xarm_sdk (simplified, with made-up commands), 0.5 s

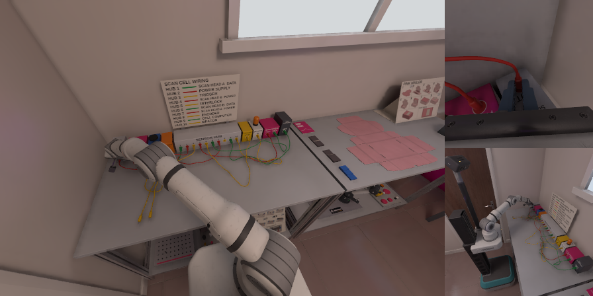R 725 565 52, 51 37 -78, -1 91 42, 11. Base. Camera 4 132 727, 70 -16 -70, -22 -97 0
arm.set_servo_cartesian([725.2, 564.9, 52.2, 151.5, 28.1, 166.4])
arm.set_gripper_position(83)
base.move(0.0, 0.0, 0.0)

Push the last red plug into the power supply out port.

arm.set_servo_cartesian([723.2, 564.5, 51.7, 151.4, 28.2, 166.3])
arm.set_gripper_position(215)
